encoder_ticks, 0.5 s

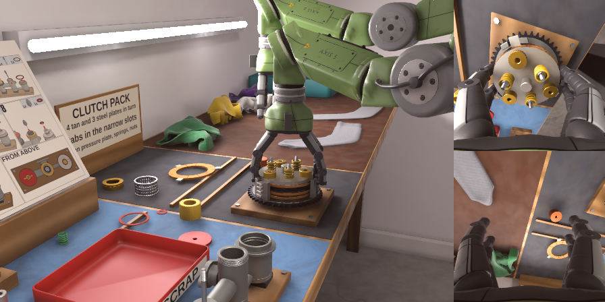R joints 21 -26 89 42 131 133 14, 455 -338 141, 1 0 -100, -12 99 0, 126, tips 18 -74 147, 18 74 147, -18 74 147, -18 -74 147. L joints -42 -24 68 57 45 -127 92, 366 -57 67, 0 0 -100, -100 -10 0, 102, tips 19 55 148, 18 -63 148, -18 -64 147, -18 68 148. Torso joints 778. Base. Camera 247 833 391, 25 -92 -29, -96 -26 -1
2282,1755,3055,2531,3544,3557,2204,126,18,-74,147,18,74,147,-18,74,147,-18,-74,147,1574,1779,2819,2699,2559,609,3097,102,19,55,148,18,-63,148,-18,-64,147,-18,68,148,778,0,0,2048

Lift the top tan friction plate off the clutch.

2261,1730,3063,2552,3540,3562,2221,126,18,-74,147,18,74,147,-18,74,147,-18,-74,147,1583,1740,2947,2678,2639,490,3165,87,18,39,148,18,-31,150,-18,-29,149,-18,32,152,778,0,0,2048
